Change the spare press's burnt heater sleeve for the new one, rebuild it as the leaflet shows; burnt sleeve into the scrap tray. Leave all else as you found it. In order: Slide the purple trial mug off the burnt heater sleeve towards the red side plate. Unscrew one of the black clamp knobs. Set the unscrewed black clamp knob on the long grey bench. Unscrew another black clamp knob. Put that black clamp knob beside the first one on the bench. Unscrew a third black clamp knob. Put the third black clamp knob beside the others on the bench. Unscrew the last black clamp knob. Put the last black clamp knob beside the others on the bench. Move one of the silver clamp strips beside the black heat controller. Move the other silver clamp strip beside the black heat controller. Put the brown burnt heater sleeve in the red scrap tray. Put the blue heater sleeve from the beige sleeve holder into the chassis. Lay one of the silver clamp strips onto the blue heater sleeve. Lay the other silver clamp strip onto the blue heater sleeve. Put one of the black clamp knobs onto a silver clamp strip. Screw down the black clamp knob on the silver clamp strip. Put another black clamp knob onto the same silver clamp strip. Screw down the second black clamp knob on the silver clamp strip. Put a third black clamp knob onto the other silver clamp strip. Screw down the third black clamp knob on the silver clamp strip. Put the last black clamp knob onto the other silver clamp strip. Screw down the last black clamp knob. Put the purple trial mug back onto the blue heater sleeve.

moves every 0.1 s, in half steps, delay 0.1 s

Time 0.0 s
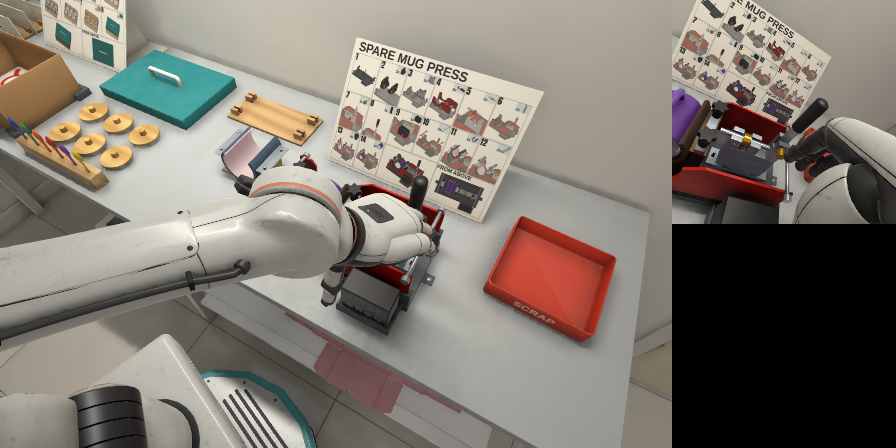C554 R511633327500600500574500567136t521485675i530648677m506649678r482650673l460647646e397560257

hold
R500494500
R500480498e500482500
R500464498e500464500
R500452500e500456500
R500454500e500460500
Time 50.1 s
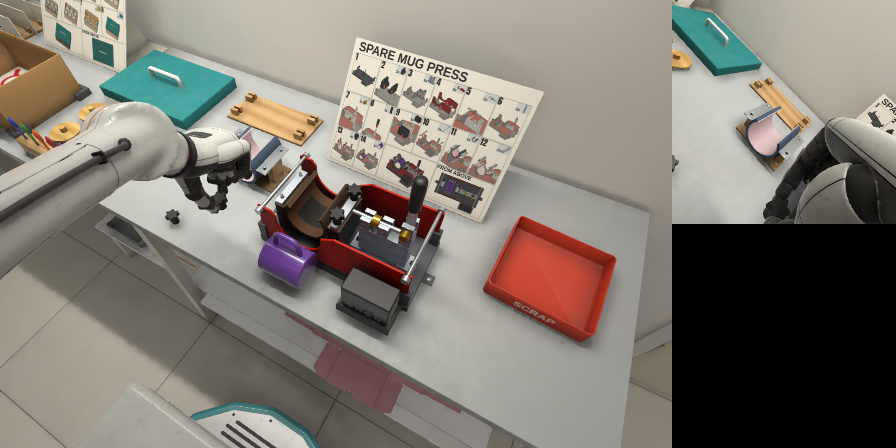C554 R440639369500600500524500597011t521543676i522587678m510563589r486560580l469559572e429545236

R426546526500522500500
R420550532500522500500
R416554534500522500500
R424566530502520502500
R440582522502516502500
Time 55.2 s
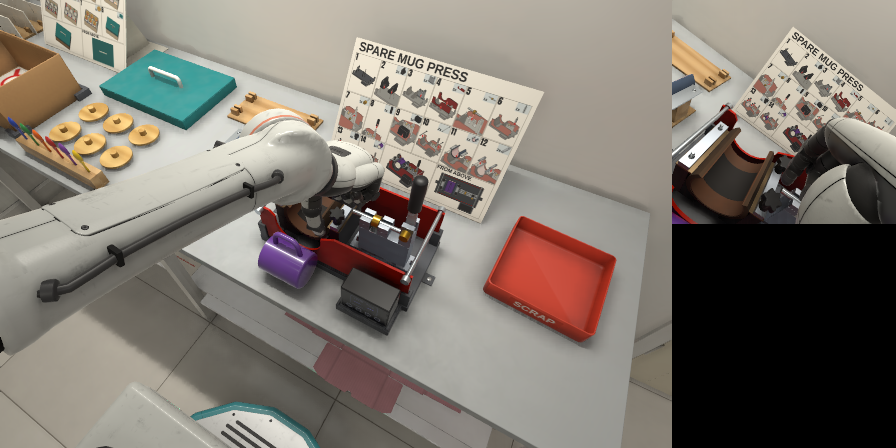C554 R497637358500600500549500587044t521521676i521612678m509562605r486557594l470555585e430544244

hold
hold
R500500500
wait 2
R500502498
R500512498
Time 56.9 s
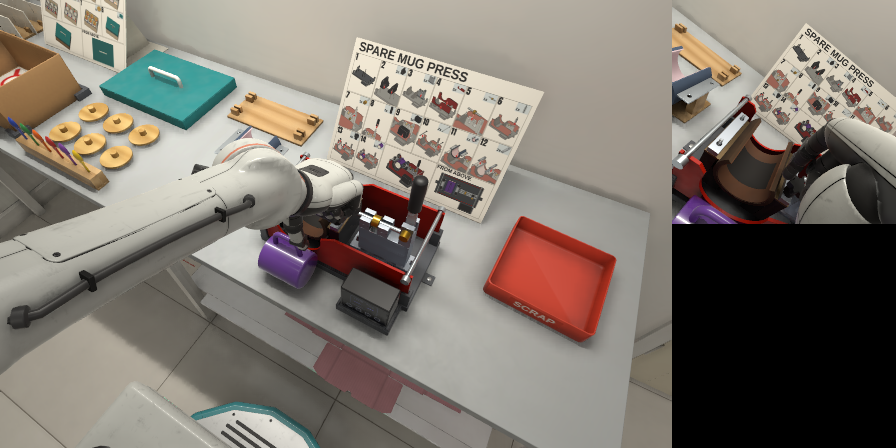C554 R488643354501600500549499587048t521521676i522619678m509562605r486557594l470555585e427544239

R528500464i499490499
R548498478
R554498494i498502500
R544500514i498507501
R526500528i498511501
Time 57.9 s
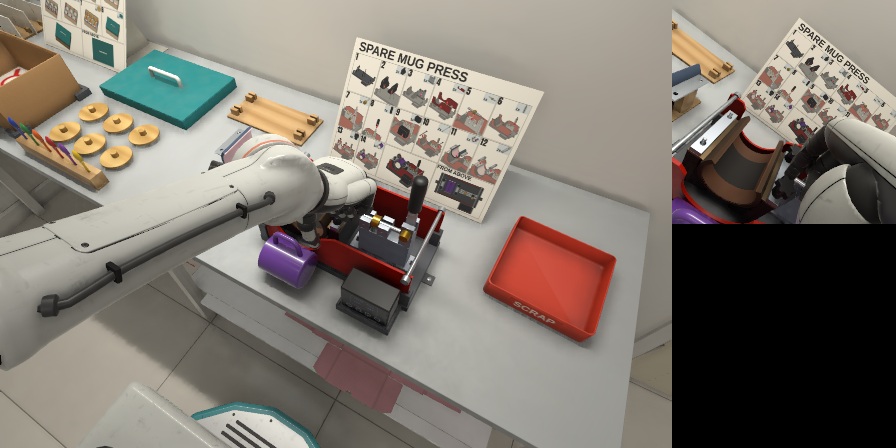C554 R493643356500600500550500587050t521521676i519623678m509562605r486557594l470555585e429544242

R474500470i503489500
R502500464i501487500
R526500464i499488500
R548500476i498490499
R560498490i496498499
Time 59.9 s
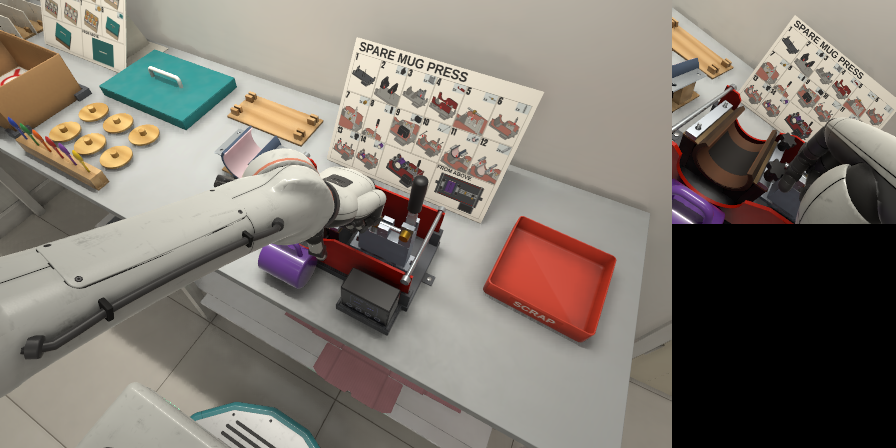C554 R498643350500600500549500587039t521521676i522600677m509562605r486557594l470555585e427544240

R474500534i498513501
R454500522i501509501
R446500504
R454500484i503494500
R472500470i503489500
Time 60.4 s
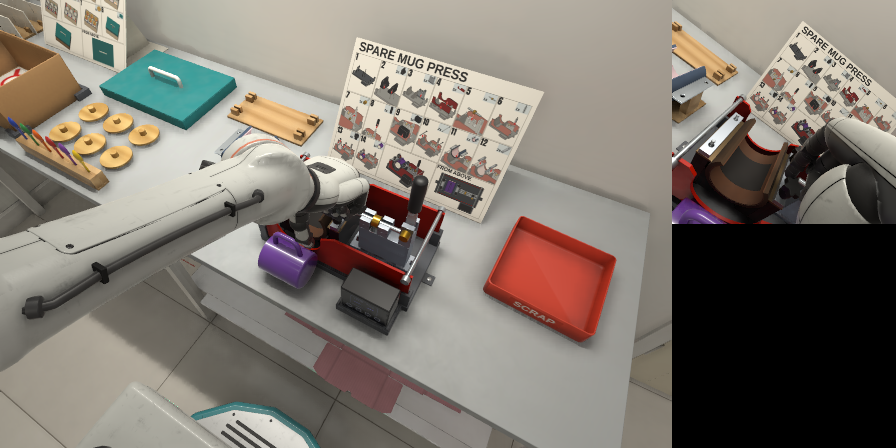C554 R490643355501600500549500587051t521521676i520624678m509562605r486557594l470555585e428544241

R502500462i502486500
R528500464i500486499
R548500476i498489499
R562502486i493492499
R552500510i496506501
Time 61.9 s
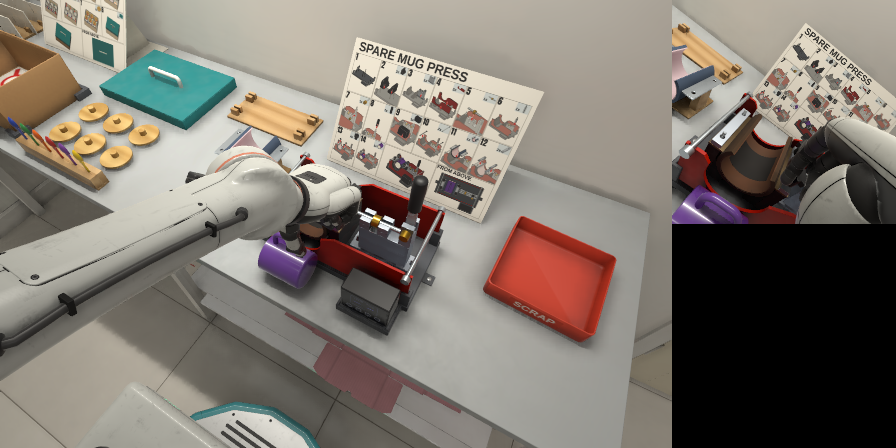C554 R489643350501600500548499587043t521521676i523609678m509562605r486557594l470555585e425545236

R554500496
R546500514i498508500
R528502530i499511500
R498500534i500507500
R478498532i500504500
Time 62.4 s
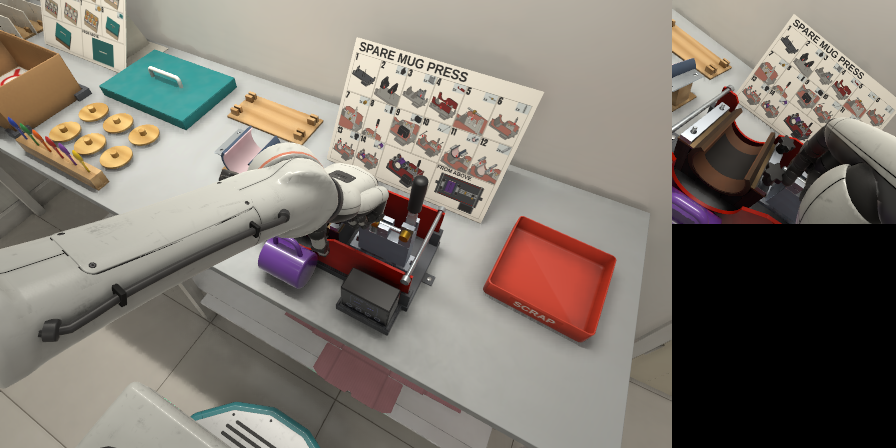C554 R499643352500600500549500587044t521521676i521612678m509562605r486557594l470555585e428544242

R484498526
R496500522i501497500
R504500512
Ri501497500
hold
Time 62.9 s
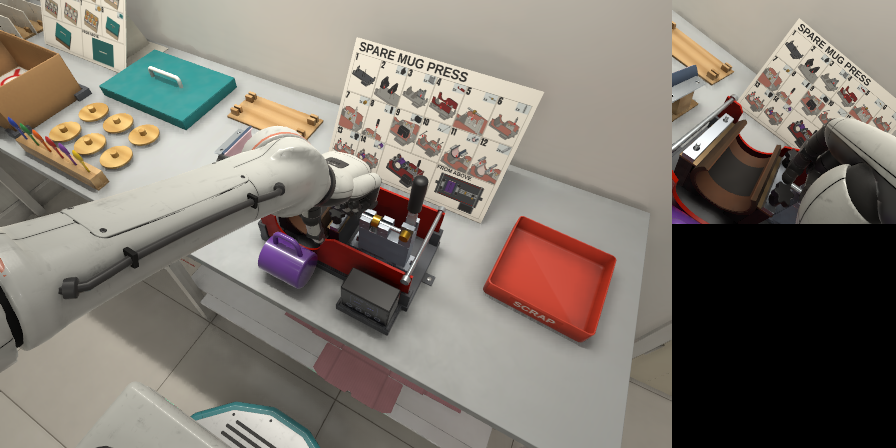C554 R497643358500600500549500587045t521521676i521614678m509562605r486557594l470555585e431544245

hold
R504498502502490500500t500503500i500498500
R506498508502480500500t500508500i500493500
R508498510500478500500t500512500i500489500
R508498512500478500500t500511500i500489500
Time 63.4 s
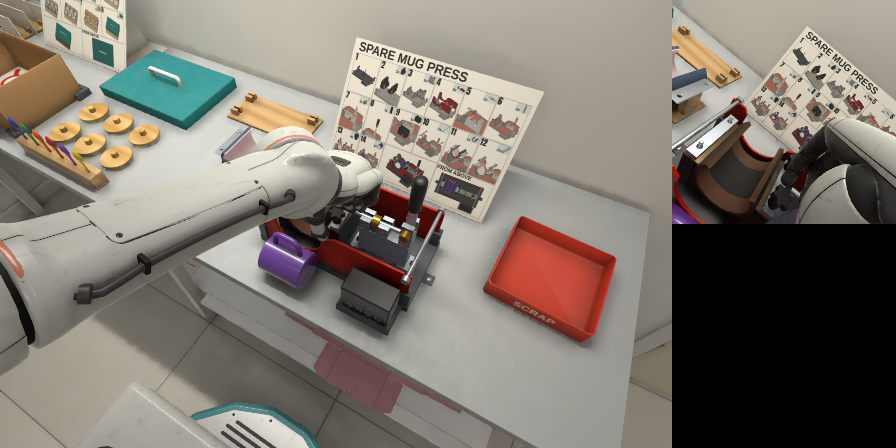C554 R497643359500600500540500591038t521526676i521608678m509562605r486557594l470555585e431544247

R506500512500476502500t500510500i500489500
R506498510502478502500t500499500i500499500
R504498506502484500500t501506499i501493499m500500497r500500498l501500498
R502498504502490500500t500501500i499497500m499500500r499500500l501500500
Rt500508500i500491500m500500501
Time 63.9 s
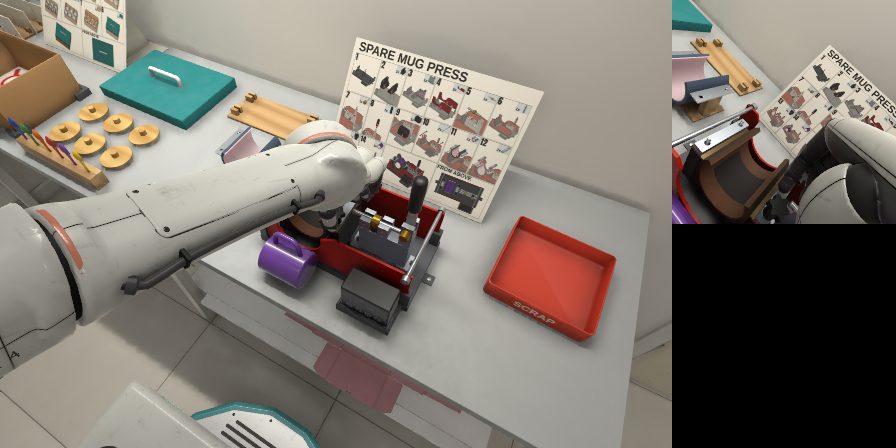C554 R499643362501600500522500597022t522536676i522597677m509562604r486557593l470555584e435544252

Rt500509501i500491501r500500501l500500501
Rt500510500i501489500
Rt500510500i500495500
Rt500503498i500495498m500500499r500500499l500500499
Rt501510497i502488496m500500496r500500496l501501497
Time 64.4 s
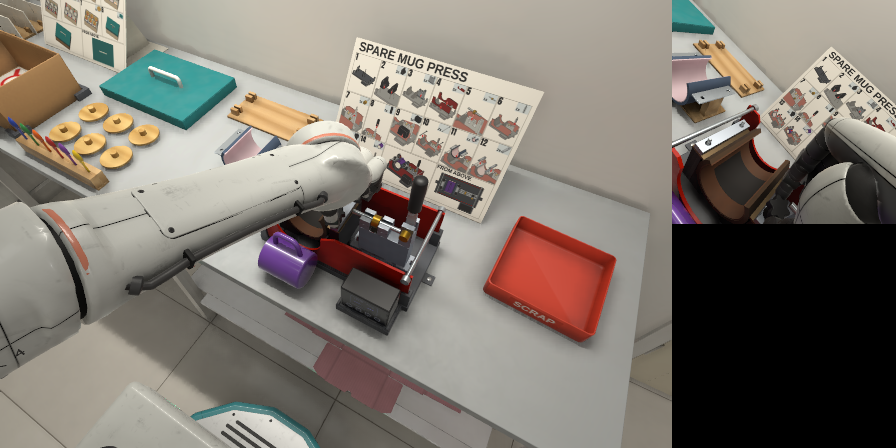C554 R499643362500600501522499598011t521544677i522589679m509562606r486557594l470555585e436545252

Rt502516494i503481493m500499495l501501496
R500498498500496500500m500500495r500500496l501501496
R500496498498480500500t502519495i503482495m500500495r500500496l501501496
R500494498500460500500m500500495r500500496
R500492498500444500500m500500496r500501496l500501497
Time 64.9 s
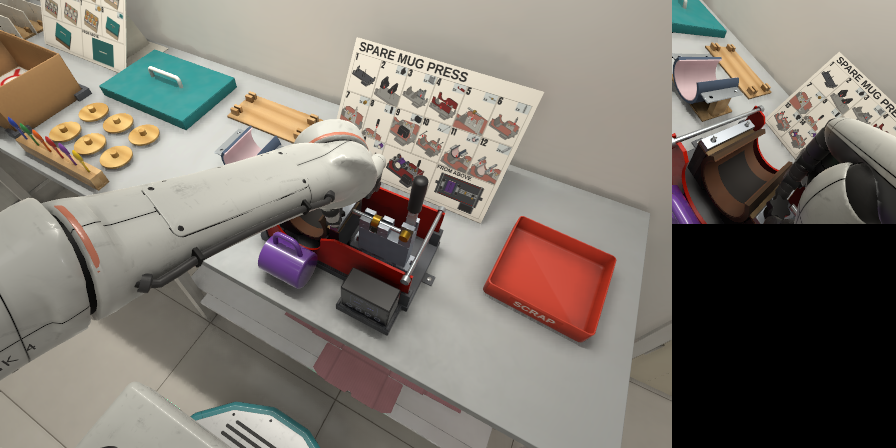C554 R499643362500600500512500599010t521544676i523588678m509562599r486557588l470557579e437545253

R500490498500436500500t502518495i502481494m500500496r500501496l500501497
R500488500500438502500m500500496r500501496l500501497
R502486500500444504500
R502478498500460504500m500500496r499501497l500501497
R500466498500480502500
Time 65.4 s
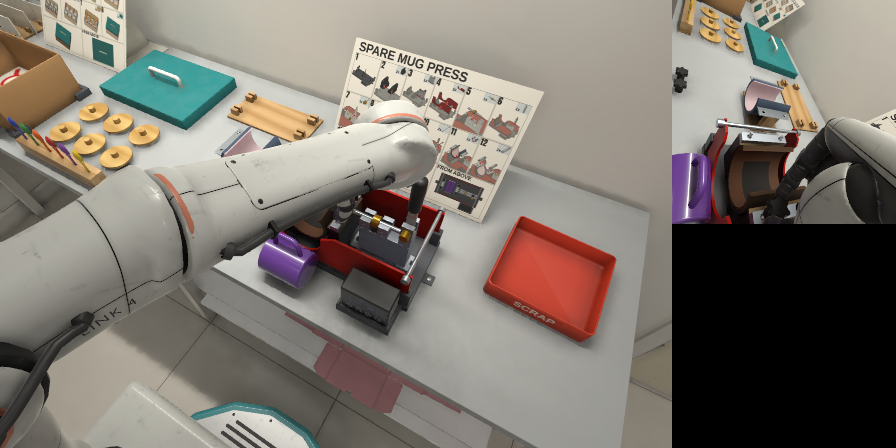C554 R499640362501600501459500591009t521544676i522588678m510562593r486558582l470558575e447547262

R498464498m500501497r499502498
R498478498
Rm500502499r500502499
hold
hold
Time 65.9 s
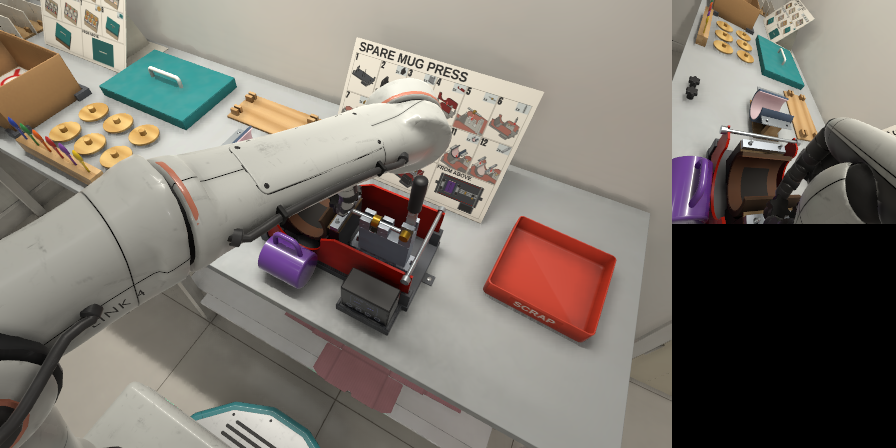C554 R499634362500600501454500589010t521544676i522588678m510564589r486560580l469559573e448548263

R476498498500510502500
R450498498500522500500
R428494496500530498500
R418494494500532500500
R414496494500534500500
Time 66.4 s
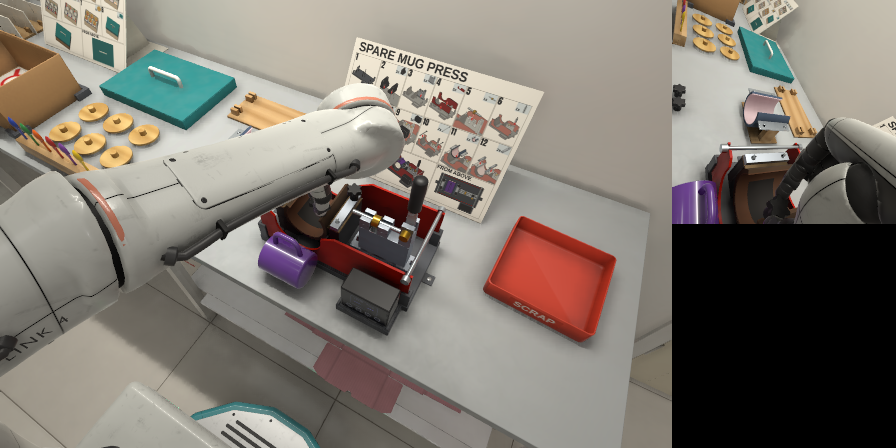C554 R487634362500600500470500595011t521544676i522588678m510564589r486560580l469559573e440545256

R414496496500536500500
R414496496502536500500
R418498496502532498500
R424502500500530500500
R430508504500528500500
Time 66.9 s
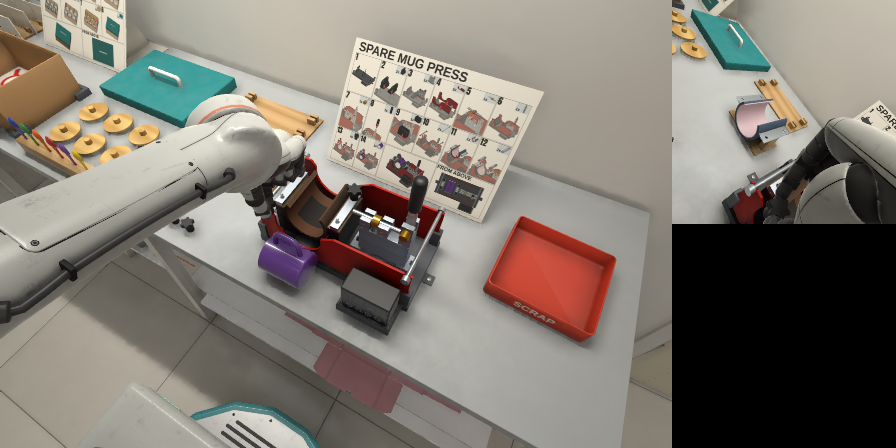C554 R465634361500600500502500600011t521544676i522588678m510564589r486560580l469559573e427544239

R436514506500524500500
R434522510500524502500
R436530514500522502500
R434536518502522502500
R434538522502520500500
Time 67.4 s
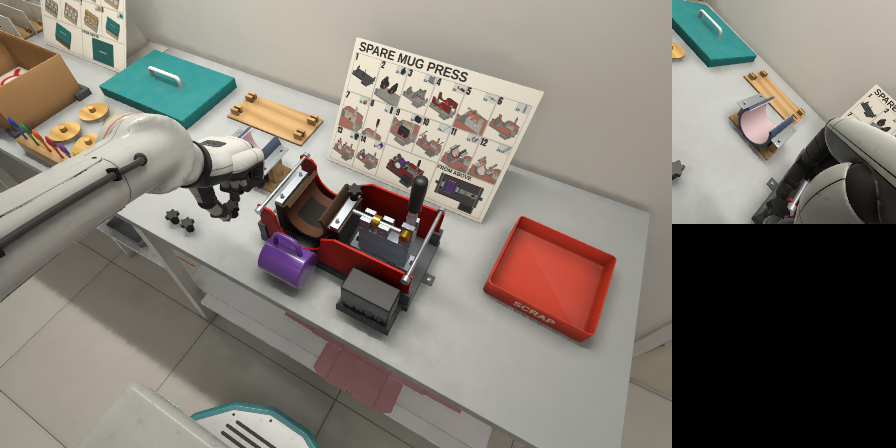C554 R447640365500600500525500597011t521544676i522588678m510564589r486560580l469559573e428545233

R434544524500520500500
R432550526500522500500
R428554526502524502500
R436566522502520502500
R454582516502514500500
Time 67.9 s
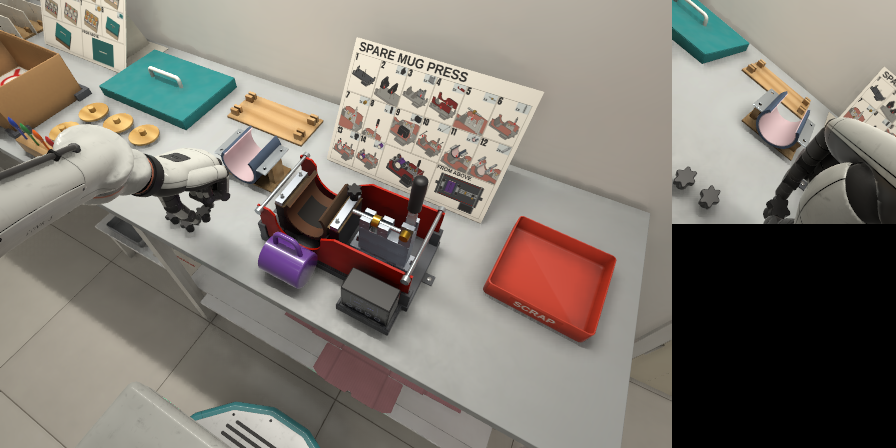C554 R427654372500600500544500590011t521544676i522588678m510564589r486560580l469559573e430544245

R476582510502508502500
R492570502500504502500
R500548498
R502528498t502517495i503482494
R502512498t500508498i501491498
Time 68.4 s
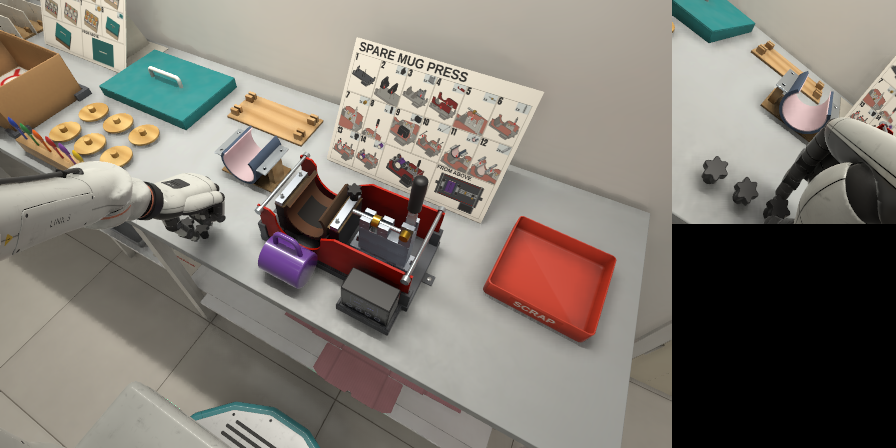C554 R422672374500600499549501587011t521544676i522588678m510564589r486560580l469559573e427546261

Rt500499500i500501500
R502500498
Rt500499500i500502500
Rt500498500i499502500
Rt500497500i499503500
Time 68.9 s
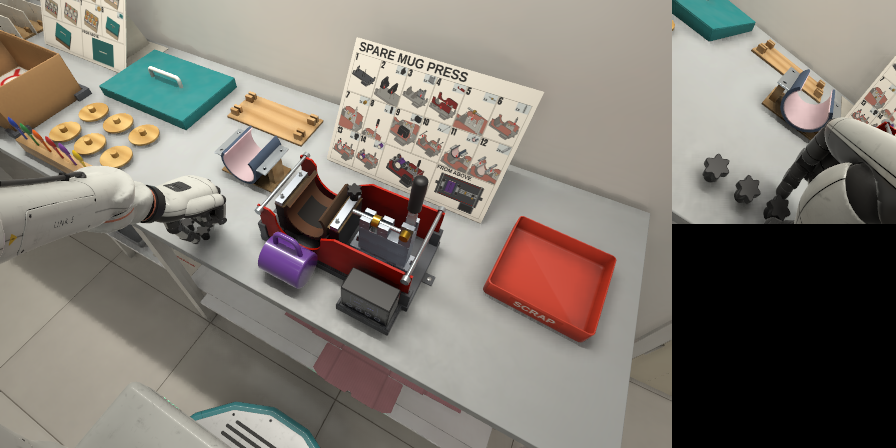C554 R422673374500600500549500587014t521542677i522590678m510564589r486561580l469559573e427546262

Rt500491500i499509500m500501504r500498505l500498505
Rt500493500i500508500m499498509
Rm499499506r500496507l501498508
Rm499498509r500499508l501499506
Rm500499507r500499506l501499506
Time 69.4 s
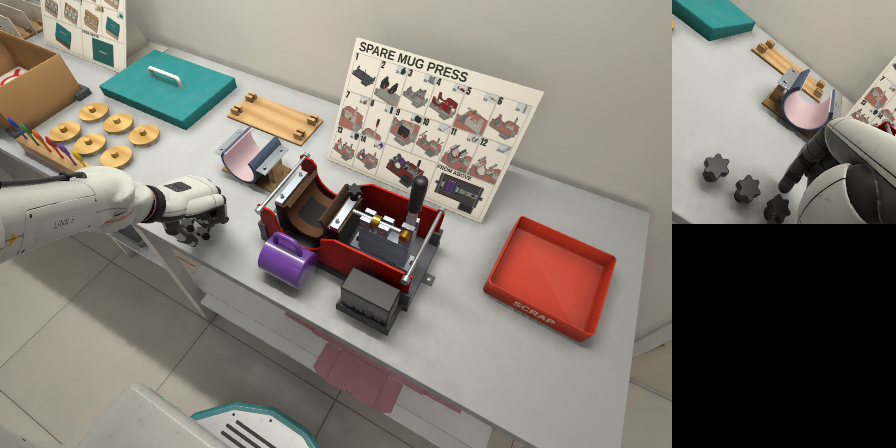C554 R423673374500600500549500587026t521534677i521599679m509563596r486557587l469557579e427546262

Rm500499507r500501505
Rr500500503
Rm500500503l500500501
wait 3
Rm500501500
R502498498
R504498496
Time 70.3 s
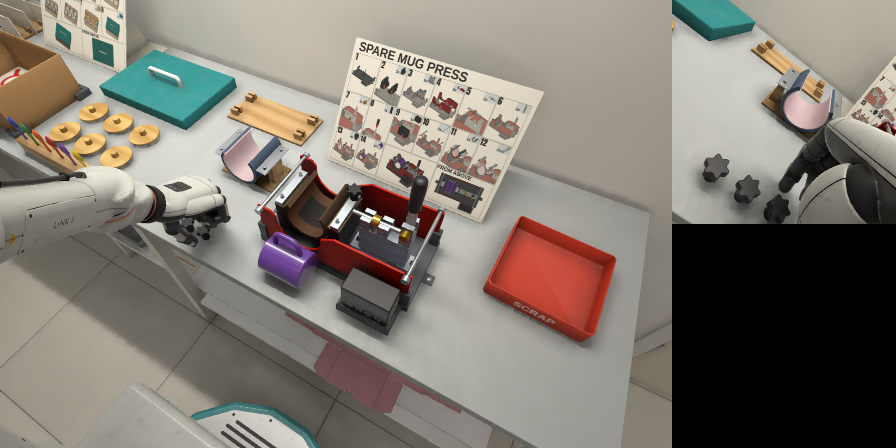C554 R423673374500600500549500587026t521534677i521600679m509561605r486557593l469556584e427546262

hold
hold
R500494500
R500472500
R502446498t501498500i500501499
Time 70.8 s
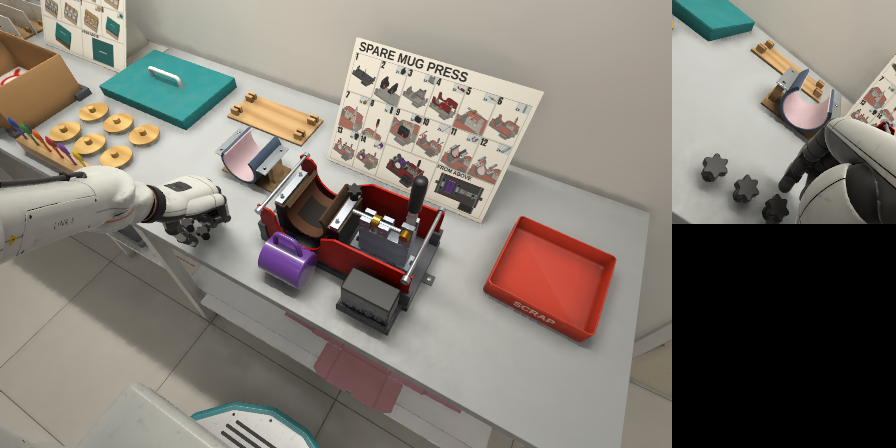C554 R423672374500600500549500587026t521534677i521600679m509562605r486557593l469556584e427546261

R514418494t501492500i500507499
R526404490500500500500t500487500i500512500
R540400488
R552404486
R566414486
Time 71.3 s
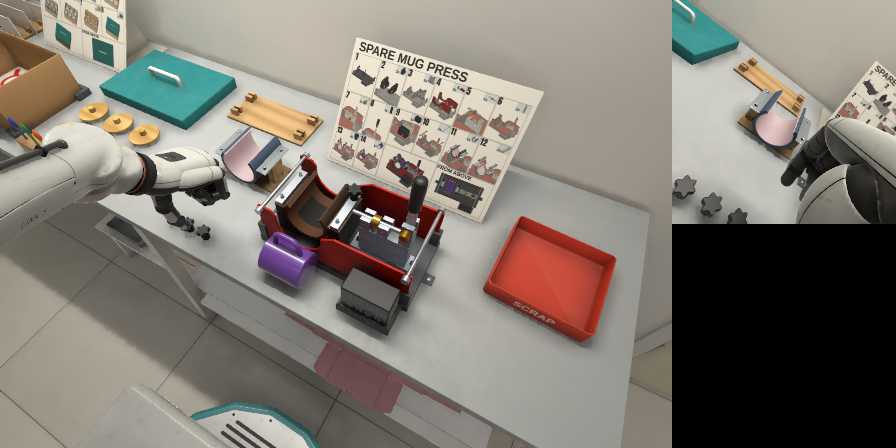C554 R429649372500600501549499587044t521522677i521611678m509562605r486557593l469556584e430544247

R576426488
R590450494
R602472500
R610490504
R608500504
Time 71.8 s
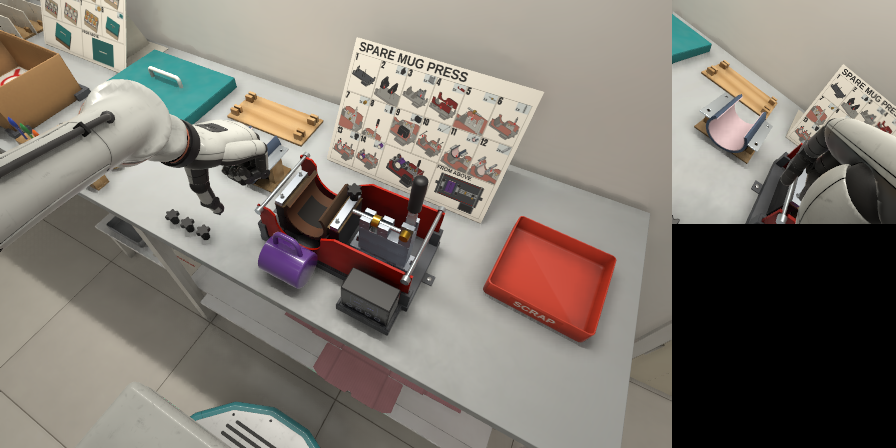C554 R453635370499600500549500587045t521521677i521612678m509562605r486557593l469556584e430544239

R608502504
R610502504
R612502504
R610502504
R608502504
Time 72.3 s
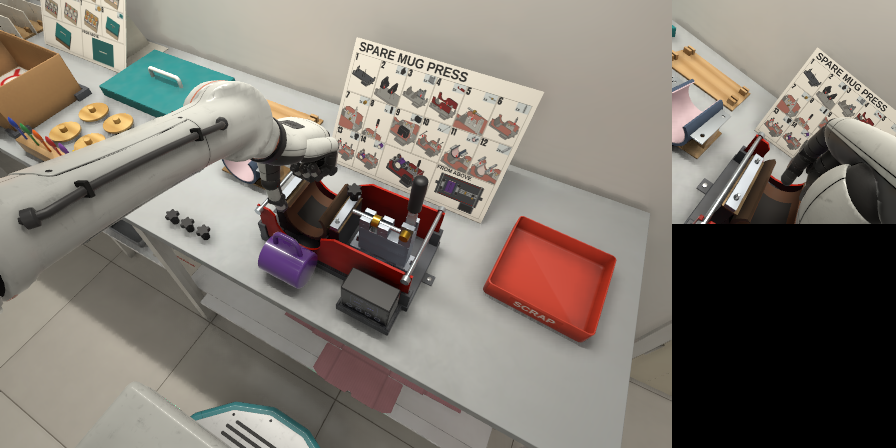C554 R482636372499600499549501587045t521521677i521612678m509562605r486557593l469556584e431544247

R608502504
R588502502
R568500502
R536500500
R512500500
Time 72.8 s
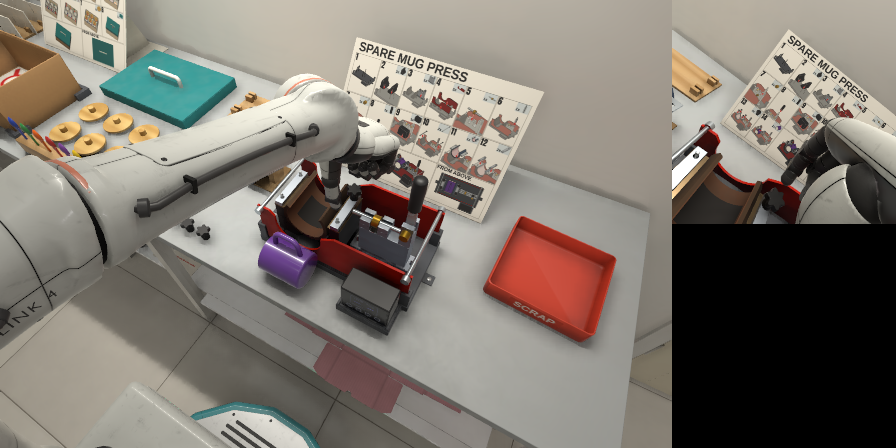C554 R505637373499600499549501587045t521521677i521612678m509562605r486557593l469556584e439545258

hold
R498498498
hold
hold
R498498498
R496498498
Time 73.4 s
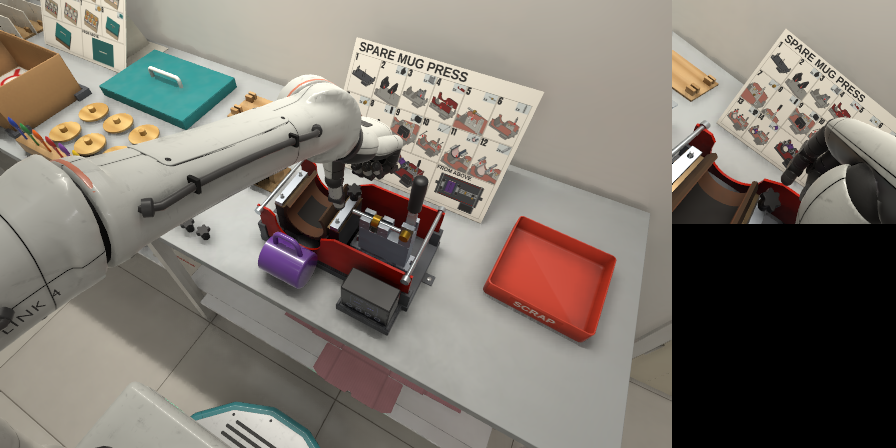C554 R506637373500600500549500587045t521521677i521612678m509562605r486557593l469556584e439546258

hold
hold
hold
R500512498
R500526498
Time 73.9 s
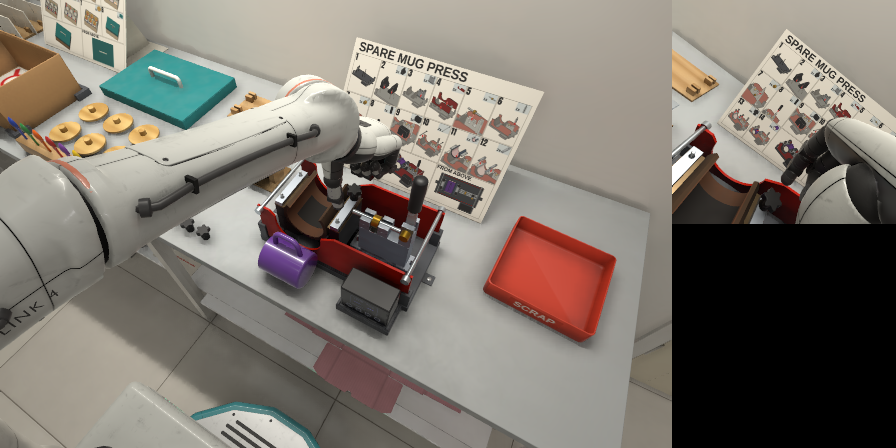C554 R505637373500600500549500587045t521521677i521612678m509562605r486557593l469556584e439545258

R502532498
R502528498502500500500
R494518490
R486504482
R470496484
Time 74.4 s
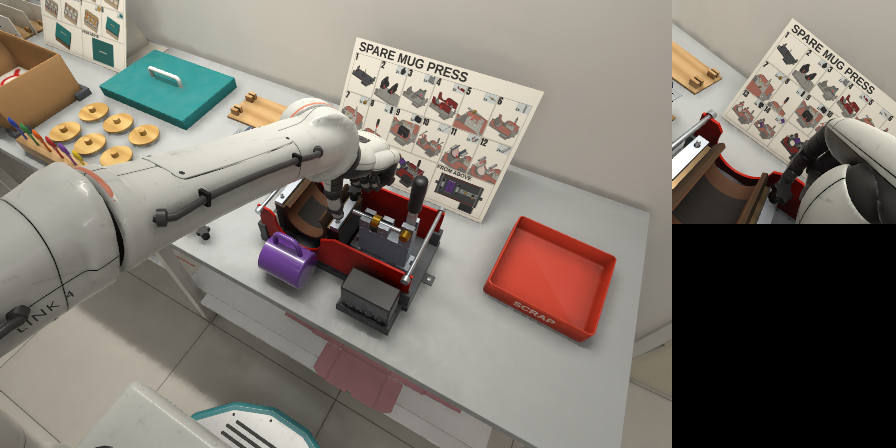C554 R505644372500600500549500587046t521521677i521614678m509562605r486557593l469556584e440546259

R454498488
R456498482i501490499
R472498468i501486499
R502498462i500486499
R528498464i499490499
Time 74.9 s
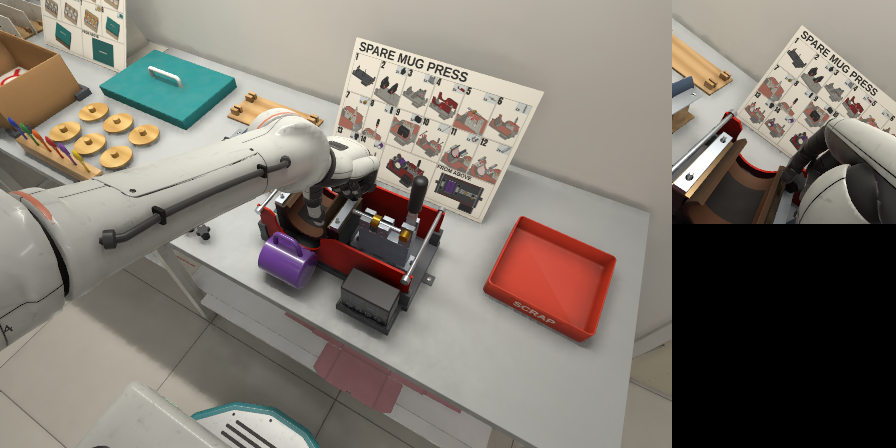C554 R496643367500600501549499587045t521520677i523612678m509562605r486557593l469556584e435545252

R548500478
R554498494i498502500
R544500514i498507501
R526500528i498510502
R498500534i499512502
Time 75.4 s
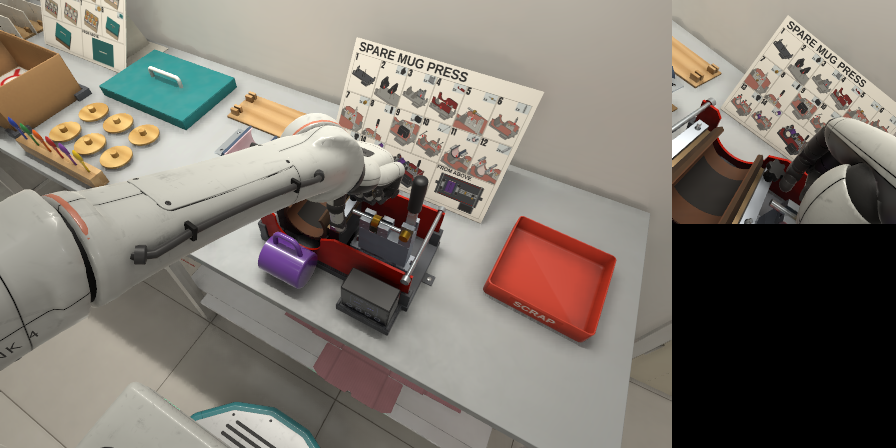C554 R507643365500600501549500587040t521521677i521602677m509562605r486557593l469556584e437545254

R474500532i499512501
R452500520i501508500
R444500504i503500500
R454498484i504494500
R472498470i503489501
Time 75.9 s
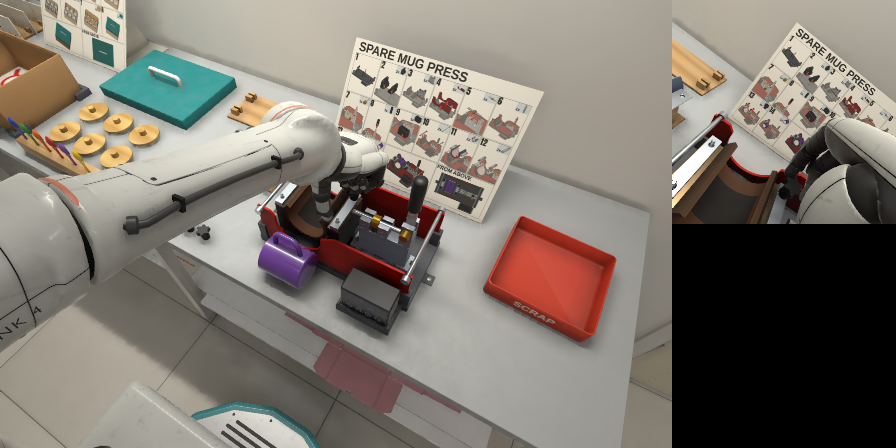C554 R499643371500600501549499587051t521520677i520624678m509562605r486557593l469556584e437545256

R502498464i501486500
R528500464i499487500
R548500476i498490499
R560498490i495498499
R548500512i496507500
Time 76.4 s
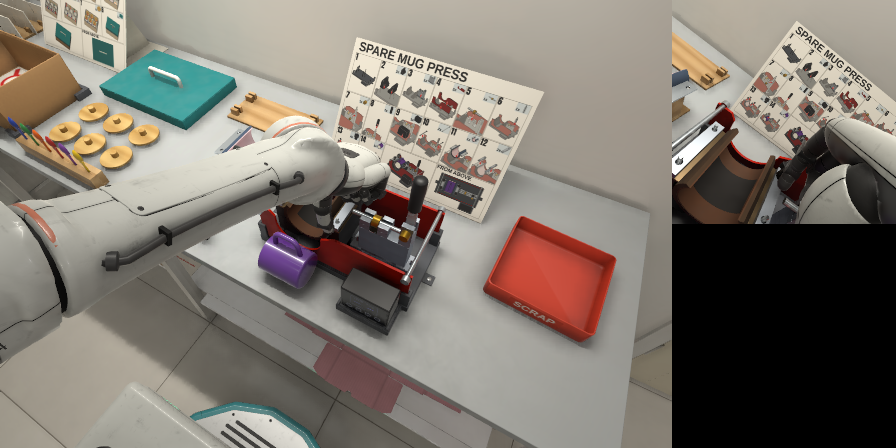C554 R502643364500600501548499588039t521520677i524600677m509562605r486557593l469556584e434544251

R526502528i496511501
R498502534i498512501
R474500532i499511501
R454498520i501508501
R444498504
